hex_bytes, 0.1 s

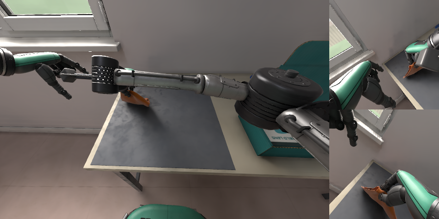R -145 290 359, -6 97 25, 4 -24 97, 0, tips 15 35 125, 25 49 125, 7 51 127, -10 43 56, -22 42 50. L -297 221 323, 27 94 19, -25 26 -93, 61, tips 15 5 125, 15 -98 126, 7 -43 74, -10 -40 66, -21 -39 59. Base. Head 3 34. Camera 392, -1 74 67, 100 1 0

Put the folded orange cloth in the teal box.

7F28237AC7EC8137B5FFF8008008008008008008008008008008008008008008008008008008008008005E6800800800800800800800800800800800800800800800800800800800800
